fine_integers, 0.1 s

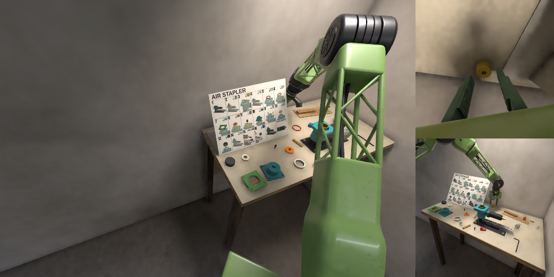R 1010 193 30, 7 25 -97, -96 27 0, 47. Base. Head 23 45. Camera 14 227 692, 65 28 -71, 40 -92 0
101038,19317,3005,-17661,23306,2296,4704,0,0,0,4075,7835

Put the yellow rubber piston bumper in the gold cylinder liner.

101099,19342,1717,-17662,23303,2292,4704,1,2,0,4075,7835
